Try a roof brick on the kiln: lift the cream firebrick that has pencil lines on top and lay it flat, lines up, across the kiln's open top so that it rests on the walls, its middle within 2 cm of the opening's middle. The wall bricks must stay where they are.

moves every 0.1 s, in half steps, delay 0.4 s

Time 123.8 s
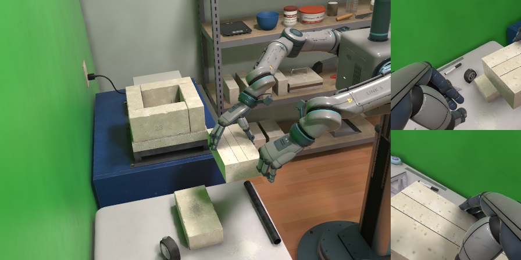C531 R518680509500597476403495478093t515485620i521610616m504609621r488612616l472603598e581636606 L540669462495597525597500522005t515462622i521442622m504443623r488442620l472440608e648613480

R502462502e500460500 L502466502e500462498
R502472502e498468500 L502476502e500470498
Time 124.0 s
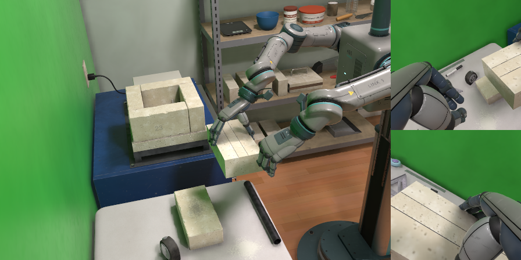C531 R518676509500597476403495478093t515485620i521610616m504609621r488612616l472603597e581632606 L540665462494597525597500522005t515462622i521442622m504443623r488442620l472440608e648609480

Le500484498
R500492502t499544501i500473506m501482502l499500500
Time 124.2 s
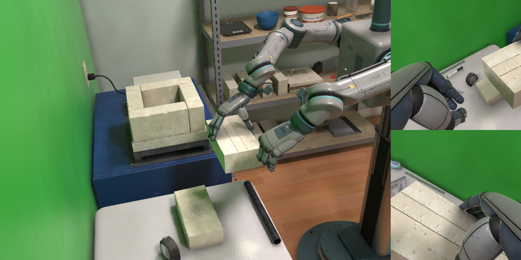C531 R518672509500597476403495478093t515485620i521610616m504609621r488612616l472603597e581627606 L540662462495597525597500522005t515462622i521442622m504443623r488442620l472440608e648604480

hold
hold
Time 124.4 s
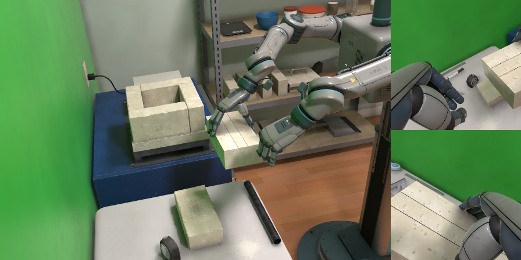C531 R518669509500597476403495478093t515485620i521610616m504609621r488612616l472603597e581623606 L540658462494597525597500522005t515462622i521442622m504443623r488442620l472440608e648600480

L502494502
hold
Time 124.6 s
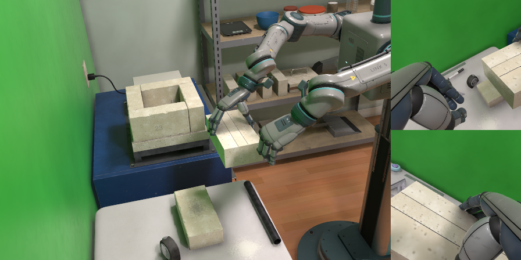C531 R518668509500597476403495478093t515485620i521610616m504609621r488612616l472603597e581621606 L540657462495597525598500522005t515462622i521442622m504443623r488442620l472440608e648598480

R496490511
R487490525500502500500
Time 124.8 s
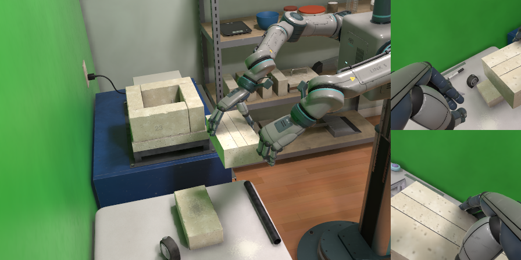C531 R518668509500597476403495478093t515485620i521610616m504609621r488612616l472603597e581621606 L540657462495597525597500522005t515462622i521442622m504443623r488442620l472440608e648598480

R476486546500504500500
R468486567500506500500
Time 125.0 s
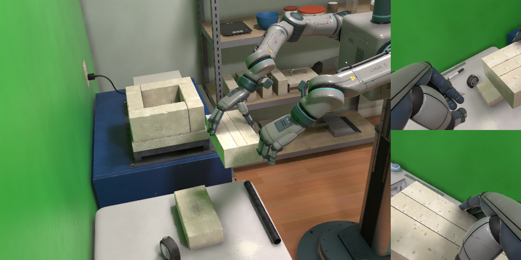C531 R518667509500597476403495478093t515485620i521610616m504609621r488612616l472603597e581621606 L540656462494597525597500522005t515462622i521442622m504443623r488442620l472440608e648598480

R458484585500508502500
R451486593500508502500
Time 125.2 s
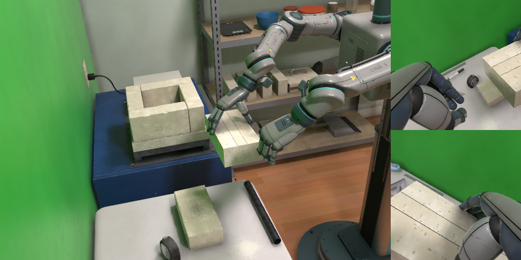C531 R517667511500597476403495478093t515485620i521610616m504609621r488612616l472603597e580621607 L540656462494597525597500522005t515462622i521442622m504443623r488442620l472440608e648598480

R448486596502508500500
R448490596502510500500
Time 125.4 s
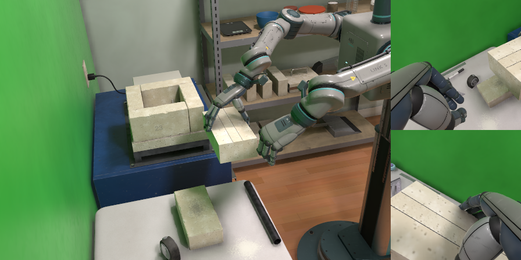C531 R514666516500597476402495480093t515485620i522610616m504609621r488612616l472603597e579620611 L540656462494597525597500522005t515462622i521442622m504443623r488442620l472440608e648598480

R450490595500512500500t499543501i500472506m500481502r499491503l500501500
R452492595500512500500
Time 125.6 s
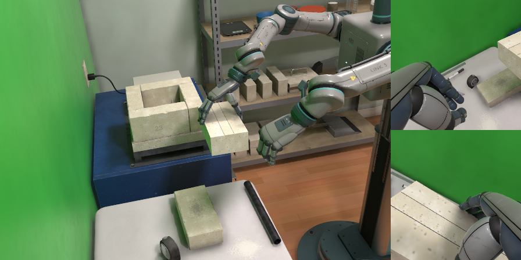C531 R509665526498597476402494483093t515485620i522610616m504609621r488612616l472603597e576618618 L540656462494597525597500522005t515462622i521442622m504443623r488442620l472440608e648598480

R452494595502512502500
R451496593502512502500r500493503
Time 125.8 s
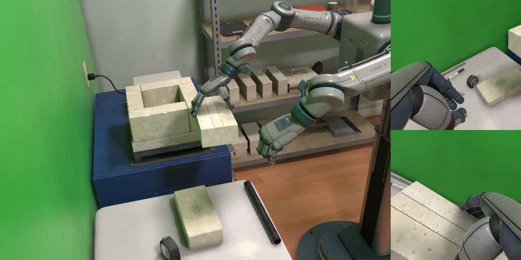C531 R503665536498597476401494486093t515485620i522610616m504609621r488612616l472603597e574617626 L540656463494597525597500522005t515462622i521442622m504443623r488442620l472440608e648598480

R450496595502512502500
R449496593502510500500t498542501l500496502
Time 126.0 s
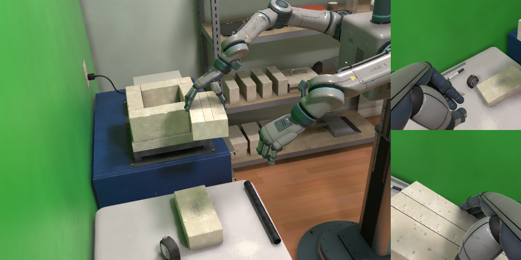C531 R497665547496597476401494491093t515485620i521610616m504609621r487612616l472603597e573616632 L540656462494597525597500522005t515462622i521442622m504443623r488442620l472440608e648598480

R449496593500510500500
R450496595500510502500r500491503l500498501
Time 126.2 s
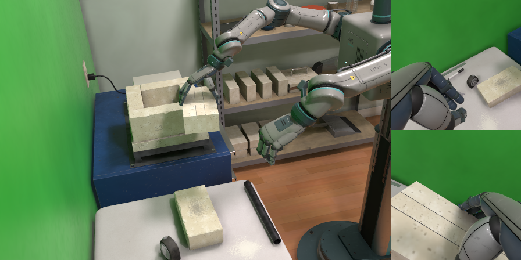C531 R493665554495597477400494494093t515485620i521610616m504609621r487612616l472604597e572616638 L540656463494597525597500522005t515462622i521442622m504443623r488442620l472440608e648598480

R452496595500508502500l500501499
R450494595500506500500
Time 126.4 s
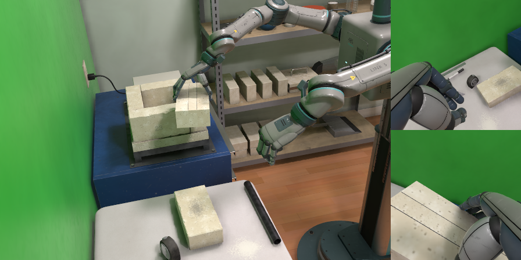C531 R486665567494597478400493499093t515485620i521610616m504609621r487612616l472604597e572616643 L540656462494597525597500522005t515462622i521442622m504443623r488442620l472440608e648598480

R449494593500504500500
R449494593r500493503l500500501
